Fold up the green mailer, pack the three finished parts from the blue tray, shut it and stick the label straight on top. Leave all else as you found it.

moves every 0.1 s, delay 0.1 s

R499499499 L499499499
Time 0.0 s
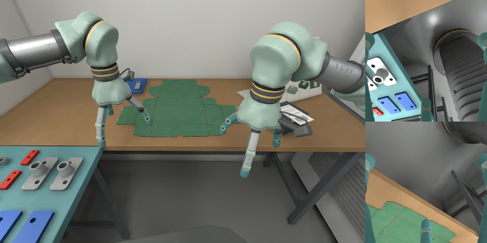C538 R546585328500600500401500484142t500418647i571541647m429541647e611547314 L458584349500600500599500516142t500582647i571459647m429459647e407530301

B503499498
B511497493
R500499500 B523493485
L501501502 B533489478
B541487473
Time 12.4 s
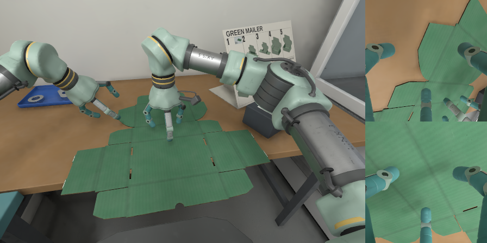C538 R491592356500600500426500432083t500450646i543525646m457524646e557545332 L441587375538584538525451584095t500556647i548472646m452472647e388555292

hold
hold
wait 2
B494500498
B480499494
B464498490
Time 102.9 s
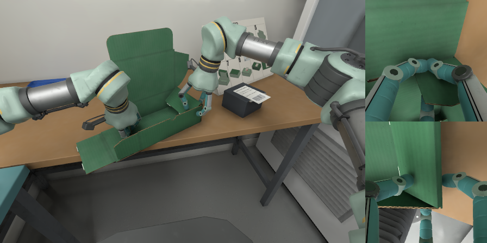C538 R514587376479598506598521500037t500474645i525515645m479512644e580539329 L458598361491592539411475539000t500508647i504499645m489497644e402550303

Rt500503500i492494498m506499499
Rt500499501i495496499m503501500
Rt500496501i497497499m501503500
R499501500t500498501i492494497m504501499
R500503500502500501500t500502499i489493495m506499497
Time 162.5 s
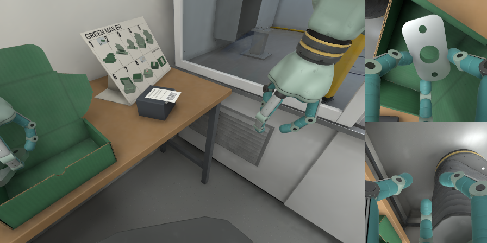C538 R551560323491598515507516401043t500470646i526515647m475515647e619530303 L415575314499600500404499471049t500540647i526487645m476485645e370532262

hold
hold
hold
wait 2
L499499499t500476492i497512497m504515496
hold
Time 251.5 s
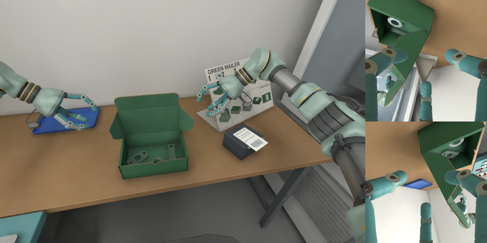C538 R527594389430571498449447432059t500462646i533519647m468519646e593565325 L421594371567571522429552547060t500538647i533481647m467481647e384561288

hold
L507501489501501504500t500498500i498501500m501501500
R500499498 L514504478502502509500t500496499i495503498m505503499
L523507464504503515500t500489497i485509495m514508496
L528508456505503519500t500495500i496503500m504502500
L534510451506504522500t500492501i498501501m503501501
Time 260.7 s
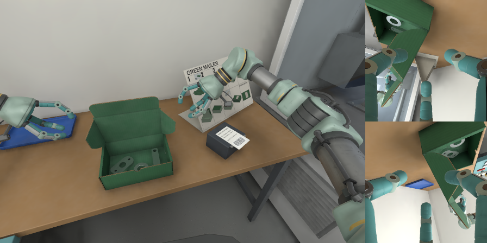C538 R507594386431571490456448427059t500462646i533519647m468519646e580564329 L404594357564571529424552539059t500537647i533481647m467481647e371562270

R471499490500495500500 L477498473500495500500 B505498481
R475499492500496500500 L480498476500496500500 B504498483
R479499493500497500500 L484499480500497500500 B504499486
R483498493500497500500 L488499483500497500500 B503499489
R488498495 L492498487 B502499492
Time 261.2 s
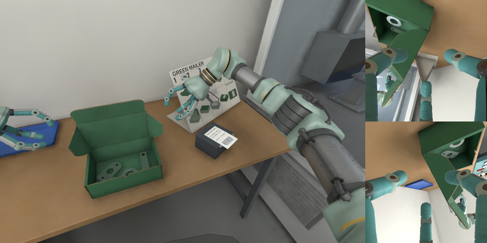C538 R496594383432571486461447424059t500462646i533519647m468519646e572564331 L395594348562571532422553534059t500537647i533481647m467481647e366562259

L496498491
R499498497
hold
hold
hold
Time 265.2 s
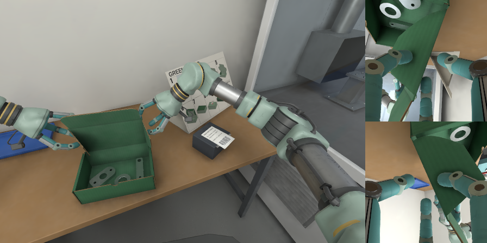C538 R473599368431572491463454419040t500473646i526513647m476514647e569572331 L418598353564571528429543556041t500526647i528485649m476486647e370566267

Ri502505501 Li495500499
Ri501505501
Li494500498
Ri500504501 Li494500498
Ri499503500
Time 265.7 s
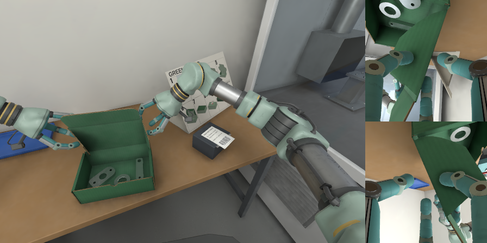C538 R473599368431572491463454419041t500472646i526515647m476514647e569572331 L418598353564571528429543556038t500526647i525486648m477487647e370566267

Li495500498
Ri499502500
Ri499502500
hold
R504499500i499502500 L497498499
R515499502i498502501 L485498498i497500499m501499500
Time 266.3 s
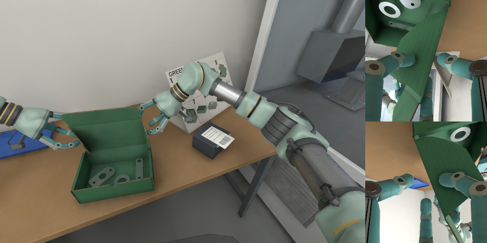C538 R473599368431572491463454419041t500472646i525515647m476514647e569572331 L418598353564571528429543556037t500526647i522486646m476487647e370566267

R525499505499502501500t500493500i504505500m495503500 L475499498t500502500i499499499m499498500
R528499507496507500500t500492500i507505500m494504500 L473501501498500499500
R526500507493512500500t500495501i505501500m495503500 L478502504496500498500t500504500i504498500m497498500
R522502507491516499500t500490500i510503500m491506500 L482502507494500498500i505499501
R518503506492515499500m492505500 L486501506494499498500i505499501m498499500
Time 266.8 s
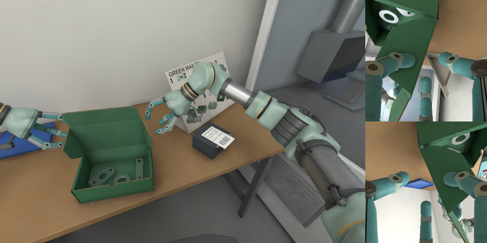C538 R483599371430571494455449427056t500464647i531519647m469518647e576573329 L409599354566571525430546554042t500530647i524485646m474485647e370565269

R512501504494511500500 L491500504
L496499501
R503499499499502500500
hold
hold
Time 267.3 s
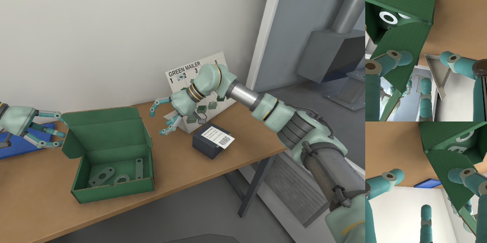C538 R485600372430571497448446434070t500457646i537522647m463522647e579574328 L406599355566571523430549552045t500531647i526484646m473484647e372564271

hold
hold
hold
R503498499 L503498499
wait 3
R502499499
hold
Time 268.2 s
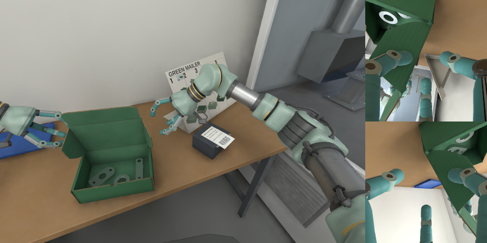C538 R486600372430571497448446434070t500457646i537522647m463522647e579574328 L406599355566571523430549552045t500531647i526484646m473484647e372564271

hold
R493500489499500500500t500501500i498499500m502499500 L505500494497497499500t500505500i505498500m495498500
R485500480t500505499i493496498m507496498 L509502490495495498500
R480500477499500500500t500502500i497498499m503498499 L514502490495495498500i504498500
R481500480t500507499i492495498m508495498 L517501492497497499500
R481500484t500499501i502501501m498501501 L519500495
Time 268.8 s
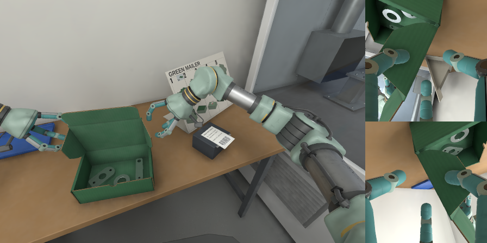C538 R480600366430571496447445435060t500461646i532519646m468519646e578575329 L410600353567571523428552546055t500535647i531482647m469482647e371566269

R481501487 L519500496
R481500489 L517499498
R482499492t500499500 L515498499
R487499494i503503500 L510498499
Li500498501
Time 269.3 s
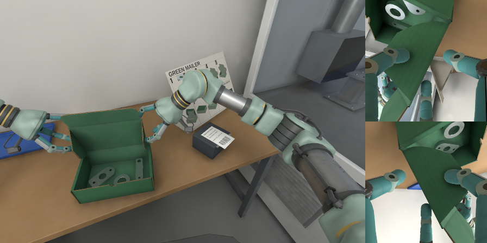C538 R473601362430571496448445435063t500460647i534518646m466520647e574576329 L415600352566571523428552546055t500536647i531484646m469482647e370567268

Li500497501
Ri502504501
Li499497500
R501498499
Ri500503501
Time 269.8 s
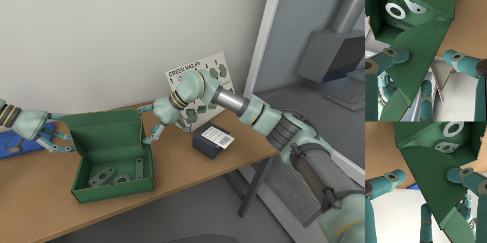C538 R472601362430571496448445435065t500460647i537520647m466520647e572576329 L416600352566571523428552546056t500536647i532482647m469482647e371567269

R501499498i499503500 L502499498
R501500495502499501500 L503499497502501501500
R500501492505498501500i498503500 L503501494505503502500
R501502488510497501500 L504502490509506503500
R501504485513496501500 L505505487513507503500
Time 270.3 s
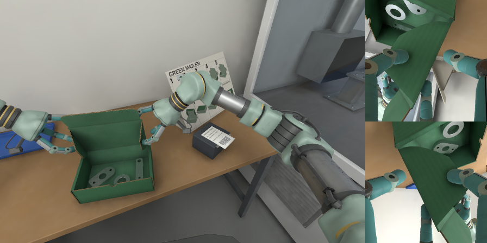C538 R472602360430571498449448431065t500460647i535521647m466520647e574577329 L416601351566571524429549550056t500536647i531481647m469482647e370567267

R502508482514496502500 L506507483515506504500
R502511481515496502500i499501500m500501500 L506510481515505504500
R502514481515496502500m500501500 L506512481515505504500
R503515483515496502500i499500500 L505514482516505504500i500500499
R504517485515497502500 L504516485516504504500
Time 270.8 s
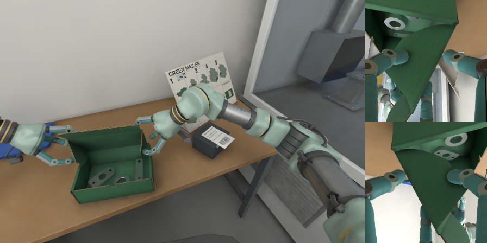C538 R472606355428569508454461420066t500460647i535521647m464520647e579581327 L418605345564569533431534563056t500536647i531481647m468483647e366570258

R505516488514497502500m501501500 L503515487515504504500m502499500
R504514491512498501500 L502512490512503503500i500501500
R504510494508499501500 L502508493509502502500
Ri499500500m502500500 Lm503499499
Ri499499500 L501502499
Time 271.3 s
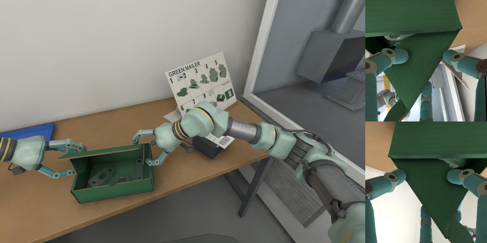C538 R474612351426565517458475413066t500460647i535521647m463521647e583587324 L419611342563565542433519572057t500536647i532482646m467482647e363573249

R501500499501500500500m503499500 L501500499i499500501m503500499
L501500499500500501500
hold
Rm503499500 Li499500500m503501499
hold
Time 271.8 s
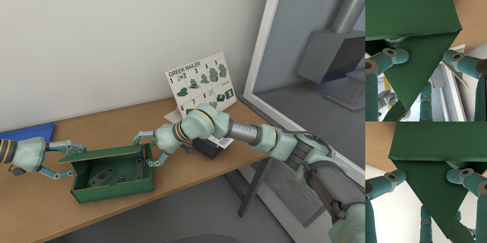C538 R474612351426565518458476413066t500460647i536520647m464521647e584588323 L419611341563565543433518572056t500536647i531482647m468481646e363574248

R503498500500499500500i499500499m503499499 L501498499m504501500
R507497502501499500500 L500498499m504501500
R516493506501498500500m504499499 L499498498501501501500
R525487510501498499500 L498498497
R524470505500496491500m501500500
R517452494499493480500t500497500i502501501m496501501
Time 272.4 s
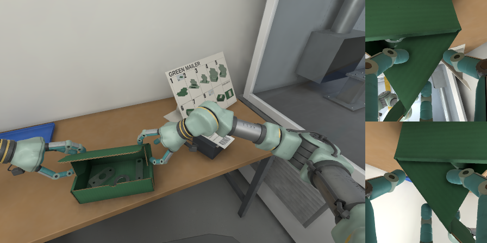C538 R479610353427566517459477412063t500460647i535520646m467520646e589584323 L418611341563565543433517572056t500536647i531482647m468482647e363573247

R506434482499490469500t500496500i503502501m495502501
R496428473500487463500t500498500i502501500 Lm505500499
R478433469503481460500t500495500i505503500m494503500
R459445468507475460500
R440464473510469463500t500496500i504502500
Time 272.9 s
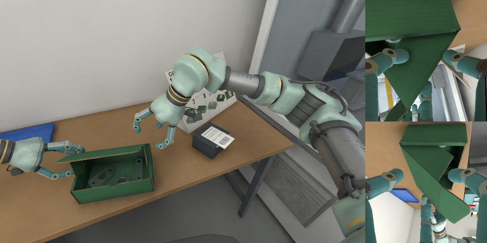C538 R479586345460591507470494405073t500455647i539522646m461522647e565543331 L418611341563565543433517572056t500536647i531482647m468483647e362573247

R429481480512466468500
R431497485511469475500m499501500
R441507485509475482500 L501498499
R457513485507484490500 Li500500499m505499499
R471514484
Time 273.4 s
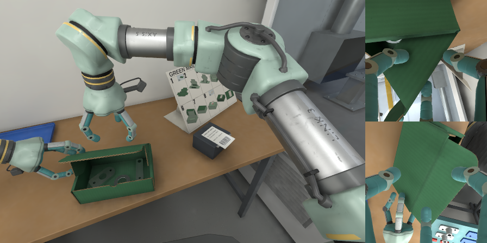C538 R455581339494599511510511401079t500452647i541524646m459524647e529526323 L418611341563565543433517572056t500536647i531482647m468482647e364573247

R483512487502497499500
R489509489
R494506493
hold
Li499499501
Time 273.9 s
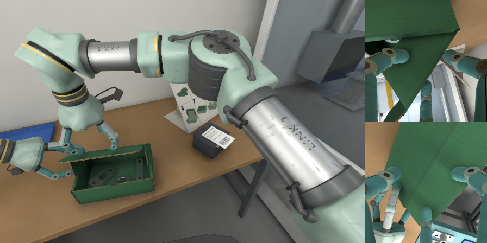C538 R446586334498599514518514403079t500452647i541524646m459524647e518528319 L418611341563565542433517572055t500536647i532482646m470483646e363573247

hold
hold
hold
L499497500i499500500m503499500
L495495500t500503500i501499500m501497500
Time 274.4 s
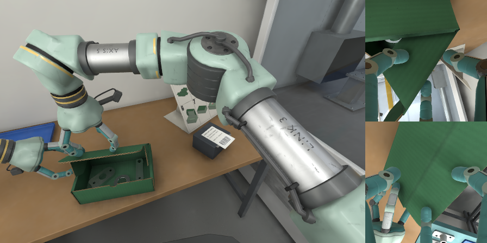C538 R446586334498599514518514403079t500452647i541524646m459524647e518529319 L418611341563565542433517572055t500536647i531482647m470482646e363573247

L483491501500500498500i502498500m500497500
L472488501500501496500t500504500i503498500m498497500
L468487502499504489500t500510500i510494500m489494500
L473489502498507483500t500503500i503499500m495499500
L482492501498510478500t500509500i509496500m489497500
